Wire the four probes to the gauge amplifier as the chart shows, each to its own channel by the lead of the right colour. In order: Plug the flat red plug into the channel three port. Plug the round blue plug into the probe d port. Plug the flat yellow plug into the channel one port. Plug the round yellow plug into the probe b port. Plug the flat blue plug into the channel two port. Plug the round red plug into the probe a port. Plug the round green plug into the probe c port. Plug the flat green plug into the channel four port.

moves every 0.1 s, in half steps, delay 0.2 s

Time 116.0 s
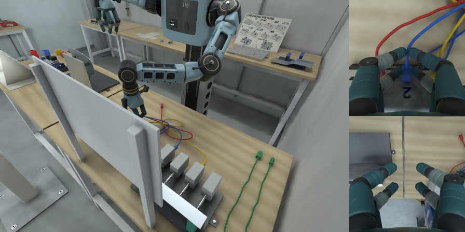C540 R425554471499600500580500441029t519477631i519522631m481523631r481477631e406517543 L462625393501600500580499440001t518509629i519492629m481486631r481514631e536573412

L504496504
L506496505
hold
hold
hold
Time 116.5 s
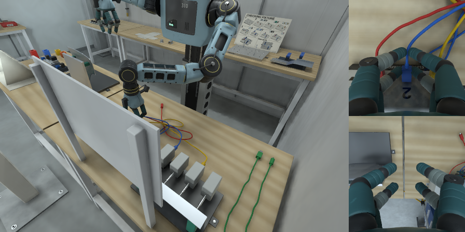C540 R425554471499600500580500441029t519477631i519522631m481523631r481477631e406517544 L463625393500600500580500440001t518509629i519492629m481486631r481514631e537574412

Lt500484491i500524485m500530483r500470483
L503496503t500494497i500510494m500517492r500484493
Lt500507501i500493501m500500499r500501499
Lt500511502i500487502m500493500r500507501
L504490504t500513502i500485502m500493500r500507500
L504484504i500490501m500493500r500507500
L509472505t500503500m500497500r500503500
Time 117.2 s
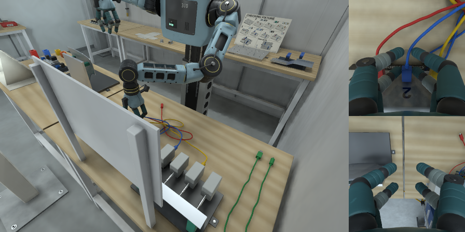C540 R425554472499600500580500441029t519477631i519522631m481523631r481477631e406517544 L463625394500600500580500440019t518519631i519483631m481481631r481519631e537574412

L510464506t500499500i500499500
L510470506m500501500r500499500
L506482505i500501500
hold
hold
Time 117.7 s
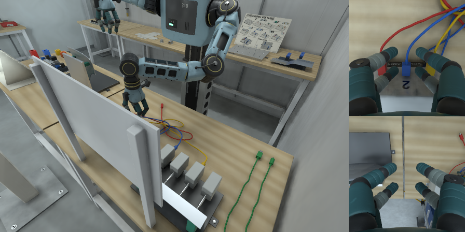C540 R425554471499600500580500441029t519477631i519522631m481523631r481477631e406517544 L464619395500600499580500440026t518521631i519479631m481479631r481521631e539573411

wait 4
L504500501
hold
hold
hold
L504496504500508500500
L506492511500518500500
L511484518500530500500
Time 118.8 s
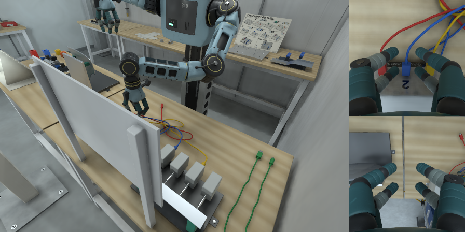C540 R425554471499600500580500441029t519477631i519522631m481523631r481477631e406517544 L464619395500600500579499439025t518521631i519479631m481479631r481521631e539573411

L514480523500538500500
L517478526500542500500
L519480527500544500500
L517484526500546500500
L516488525500546500500
